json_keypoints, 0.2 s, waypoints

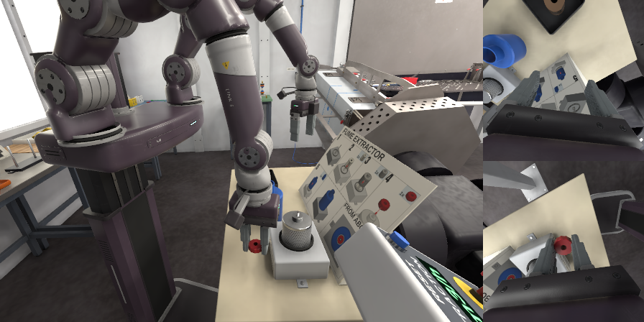R 414 -167 974, 0 0 -100, -100 -6 0, 30. L 467 267 1093, 0 -1 -100, 48 88 -1, 82. Base. Camera 523 -534 1348, -31 86 -41, 95 32 -4
{"right": {"points": [413.4, -166.3, 1094.3, 438.5, -165.0, 974.4, 388.7, -168.2, 974.3]}, "left": {"points": [467.2, 268.1, 1213.1, 491.2, 312.2, 1092.7, 442.2, 222.5, 1093.5]}, "base": [0.0, 0.0, 0.000]}

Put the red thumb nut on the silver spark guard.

{"right": {"points": [425.2, -150.5, 1125.0, 444.2, -146.2, 1004.9, 404.7, -154.3, 1005.2]}, "left": {"points": [467.5, 268.3, 1213.0, 490.9, 313.0, 1092.8, 442.5, 223.1, 1093.3]}, "base": [0.2, -0.1, 0.000]}
